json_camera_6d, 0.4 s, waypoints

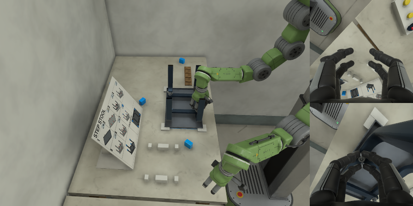R 256 32 1298, 3 70 71, -84 40 -36, 1, tips 19 -9 147, 18 8 147, -18 10 147, -18 -7 146. L 240 322 895, -8 61 79, -72 51 -47, 37, tips 18 26 146, 18 -27 146, -18 -26 146, -18 27 146. Base. Camera 1874, -4 -70 -71
{"right": {"position": [0.256, 0.032, 1.298], "rotation": [0.538, 0.588, -0.604, -0.842, 0.404, -0.356], "gripper": 0.001, "thumb": [0.019, -0.009, 0.147], "index": [0.018, 0.008, 0.147], "middle": [-0.018, 0.010, 0.147], "ring": [-0.018, -0.007, 0.146]}, "left": {"position": [0.240, 0.322, 0.895], "rotation": [0.689, 0.606, -0.398, -0.720, 0.511, -0.469], "gripper": 0.037, "thumb": [0.018, 0.026, 0.146], "index": [0.018, -0.027, 0.146], "middle": [-0.018, -0.026, 0.146], "ring": [-0.018, 0.027, 0.146]}, "base": [0.000, 0.000, 0.000]}

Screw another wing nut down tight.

{"right": {"position": [0.256, 0.025, 1.290], "rotation": [0.540, 0.587, -0.603, -0.841, 0.407, -0.357], "gripper": 0.020, "thumb": [0.019, -0.018, 0.146], "index": [0.018, 0.021, 0.146], "middle": [-0.018, 0.021, 0.146], "ring": [-0.018, -0.017, 0.146]}, "left": {"position": [0.241, 0.322, 0.895], "rotation": [0.689, 0.605, -0.399, -0.720, 0.511, -0.469], "gripper": 0.037, "thumb": [0.018, 0.026, 0.146], "index": [0.018, -0.027, 0.146], "middle": [-0.018, -0.026, 0.146], "ring": [-0.018, 0.027, 0.146]}, "base": [0.000, 0.000, 0.000]}
